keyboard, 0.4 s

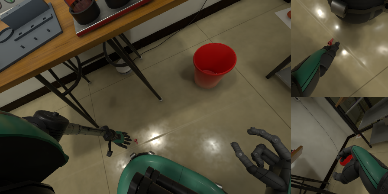R 165 386 27, -55 13 82, 83 0 56, 42, tips 14 19 124, 24 75 125, 6 75 125, -10 40 66, -21 39 60. L -413 853 50, -64 74 -20, -73 -67 -11, 28, tips 55 -104 74, 26 -141 101, 4 -153 102, -18 -145 97, -40 -123 86. Base. Head 27 39. Camera 961, -21 89 39, 97 23 0

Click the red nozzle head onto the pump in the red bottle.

L> d19 f13 w3 x1
